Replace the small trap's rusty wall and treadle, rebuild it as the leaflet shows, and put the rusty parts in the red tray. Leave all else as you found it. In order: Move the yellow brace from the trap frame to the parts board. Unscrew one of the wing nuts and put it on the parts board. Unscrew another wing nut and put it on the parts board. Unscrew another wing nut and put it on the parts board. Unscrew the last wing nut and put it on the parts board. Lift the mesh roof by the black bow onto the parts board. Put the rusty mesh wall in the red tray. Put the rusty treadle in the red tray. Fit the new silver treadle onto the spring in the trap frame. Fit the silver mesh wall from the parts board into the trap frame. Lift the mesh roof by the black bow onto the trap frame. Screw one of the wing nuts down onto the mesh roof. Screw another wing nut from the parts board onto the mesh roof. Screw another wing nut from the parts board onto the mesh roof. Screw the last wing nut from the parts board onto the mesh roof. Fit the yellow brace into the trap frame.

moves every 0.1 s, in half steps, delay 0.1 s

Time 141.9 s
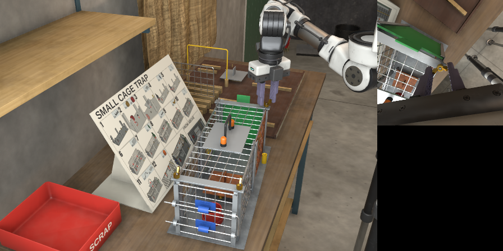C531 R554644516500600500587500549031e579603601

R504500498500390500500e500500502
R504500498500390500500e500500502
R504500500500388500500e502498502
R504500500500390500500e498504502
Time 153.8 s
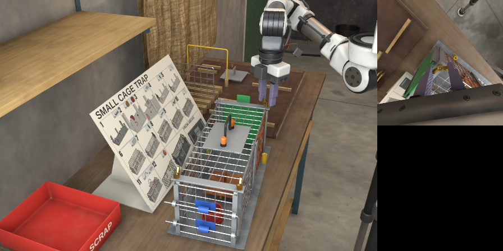C531 R554644516500600500562500421031e581598601

R500498498500390500500e492510501
R500498498498390500500e498502502
R500498498498390500500e502498502
R502498498500390500500e498504500
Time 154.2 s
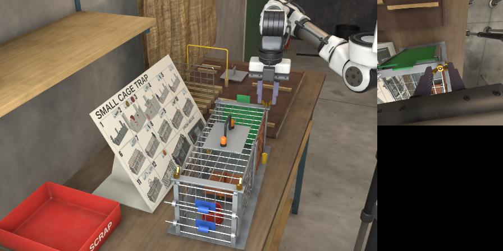C531 R554644516500600500599500486031e579603601

R502498498500390500500e500500500
R502498498500390500500e500502500
R502498500500390500500e500502502
R504498500500390500500e502500502
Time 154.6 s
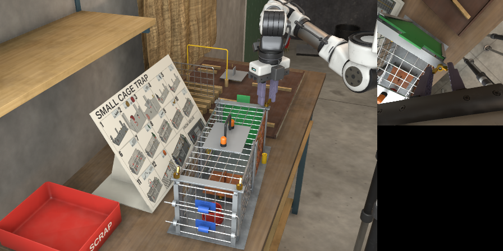C531 R554644516500600500581500559031e579603601

R504496500500390500500e504492502
R504496500500390498500e502496502
R504496500500390498500e504494502
R504496500500404500500e502498500
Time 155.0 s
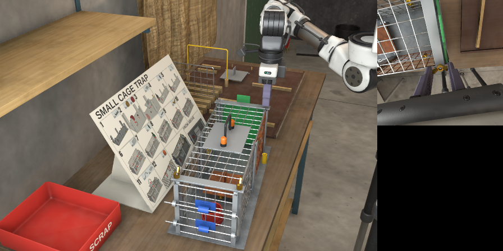C531 R554644516500600500517500599031e579603601

R504498500500426500500
R504500500500456498500
R502500500500482498500
hold
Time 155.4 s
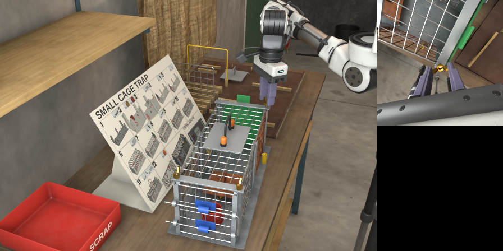C531 R554643516499600499464500593031e578605601

hold
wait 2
R502494502
R502490502
R502488500
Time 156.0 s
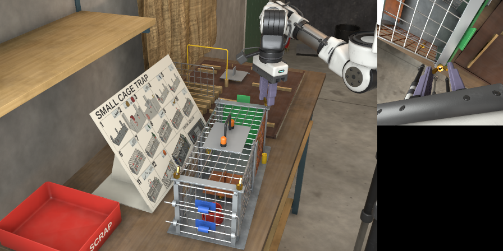C531 R554643516500600499462500593031e578605601

R502490500
R500490500
R500492500
hold
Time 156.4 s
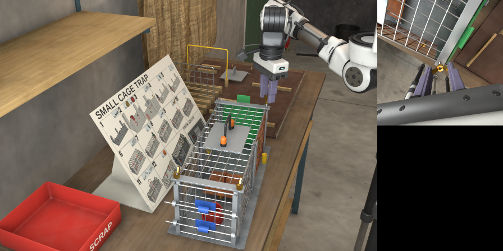C531 R554641516500600499463500593031e578604601

hold
hold
R501486512500506500500e525470507
R505474526500512500500e548450515
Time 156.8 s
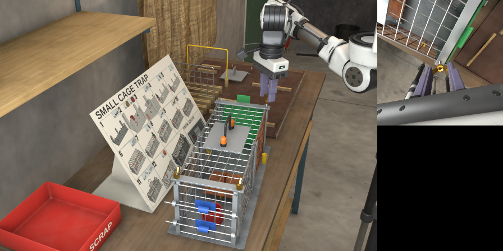C531 R554640516500600499463501593031e578604601

R510474541500522500500
R514486551500528500500
R514498559500532500500
R517502561500534500500e570504533
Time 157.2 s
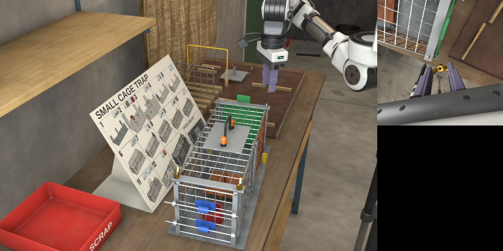C531 R556636525500600499478501598031e589597606

R519504564502534500500
R519506568502534498500
R520508570500534498500
R519508568500534500500e595498522
